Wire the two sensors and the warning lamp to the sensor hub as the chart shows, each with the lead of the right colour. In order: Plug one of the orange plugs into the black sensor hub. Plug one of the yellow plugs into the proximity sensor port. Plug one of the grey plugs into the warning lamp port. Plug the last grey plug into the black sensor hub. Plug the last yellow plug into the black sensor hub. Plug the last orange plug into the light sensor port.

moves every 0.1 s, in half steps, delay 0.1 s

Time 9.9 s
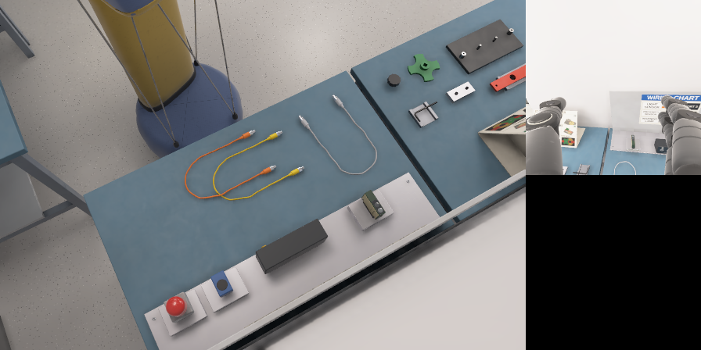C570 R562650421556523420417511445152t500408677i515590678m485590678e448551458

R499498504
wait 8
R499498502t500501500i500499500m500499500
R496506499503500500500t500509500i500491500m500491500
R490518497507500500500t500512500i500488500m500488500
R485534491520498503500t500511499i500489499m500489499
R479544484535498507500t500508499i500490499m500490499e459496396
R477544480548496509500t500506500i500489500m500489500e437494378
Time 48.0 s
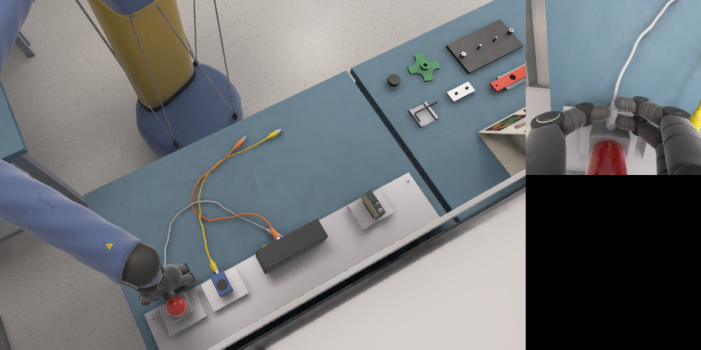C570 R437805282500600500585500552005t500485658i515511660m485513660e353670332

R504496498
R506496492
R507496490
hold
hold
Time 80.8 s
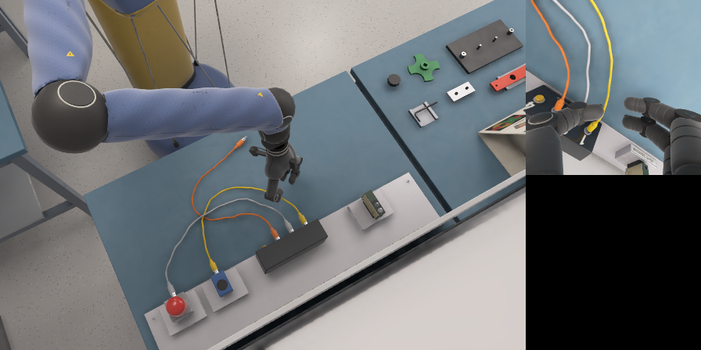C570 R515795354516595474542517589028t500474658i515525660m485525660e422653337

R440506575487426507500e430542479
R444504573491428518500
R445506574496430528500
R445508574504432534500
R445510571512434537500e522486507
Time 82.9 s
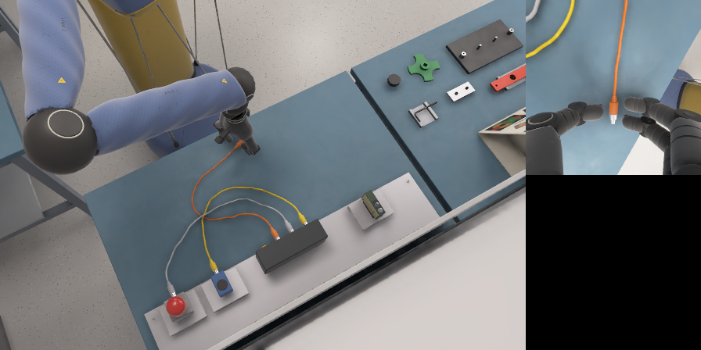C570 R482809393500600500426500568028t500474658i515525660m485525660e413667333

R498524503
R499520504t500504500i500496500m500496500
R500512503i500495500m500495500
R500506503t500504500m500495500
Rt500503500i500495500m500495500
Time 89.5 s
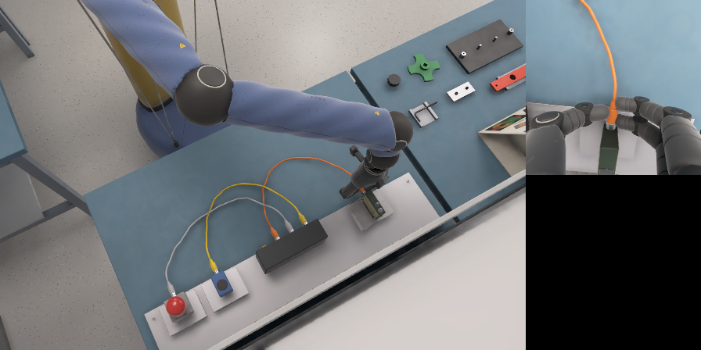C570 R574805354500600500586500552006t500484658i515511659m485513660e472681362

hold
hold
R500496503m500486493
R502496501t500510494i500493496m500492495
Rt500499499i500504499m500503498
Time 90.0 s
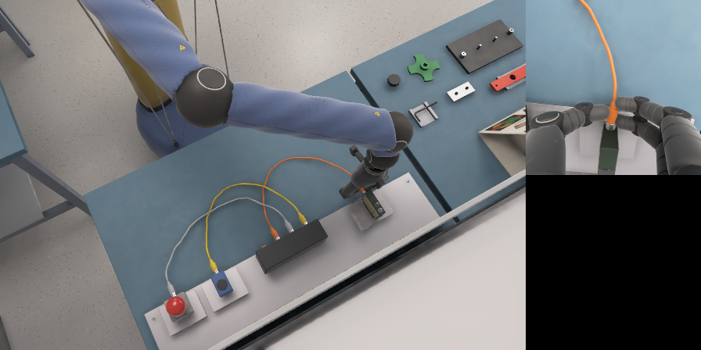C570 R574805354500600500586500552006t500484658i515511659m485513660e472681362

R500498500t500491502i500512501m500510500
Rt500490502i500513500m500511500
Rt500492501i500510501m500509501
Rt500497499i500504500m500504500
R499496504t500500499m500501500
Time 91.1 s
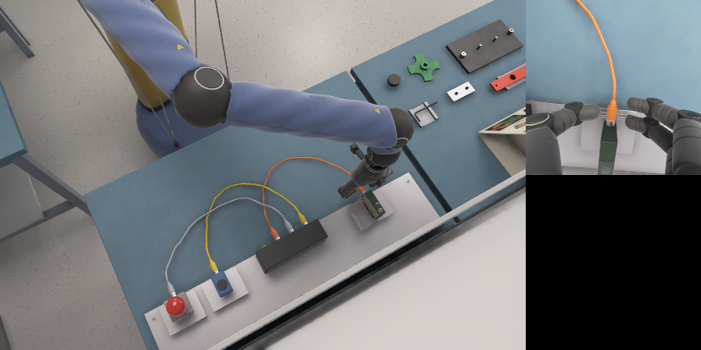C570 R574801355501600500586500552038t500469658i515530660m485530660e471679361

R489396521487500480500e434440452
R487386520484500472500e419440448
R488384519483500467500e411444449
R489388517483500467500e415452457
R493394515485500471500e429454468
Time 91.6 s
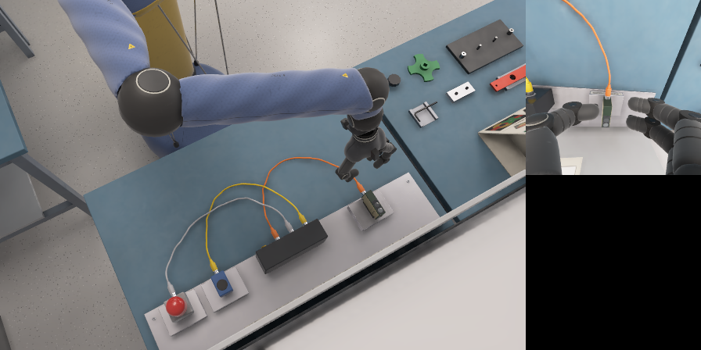C570 R571773359523596486584487552041t500468658i515531660m485531660e452662348

R493410515487500477500
R496436512491500485500
R498460509496498492500
R499480504
R499492502500500500500
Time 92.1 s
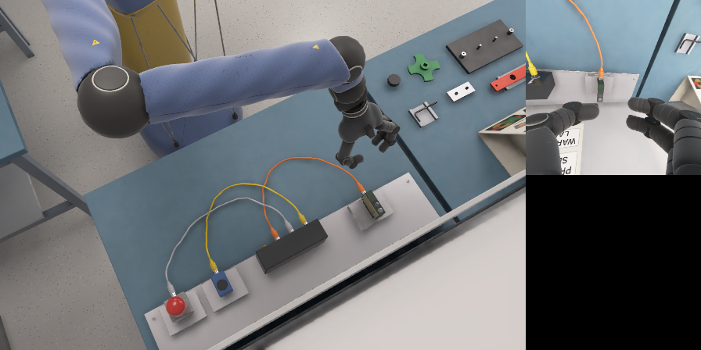C570 R571755361538590478581479554041t500468658i515531660m485531660e439653343

hold
hold
hold
hold
hold
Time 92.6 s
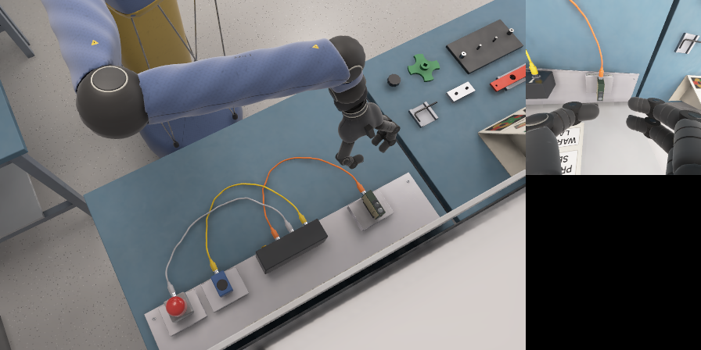C570 R571755361538590478581479554041t500468658i515531660m485531660e439653343

hold
hold
hold
hold
hold
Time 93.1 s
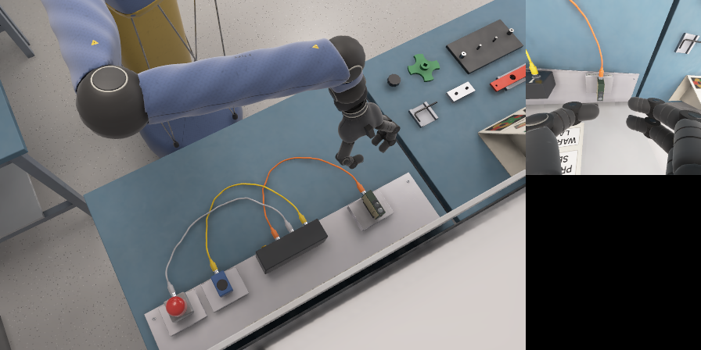C570 R571755361538590478581479554041t500468658i515531660m485531660e439653343

done
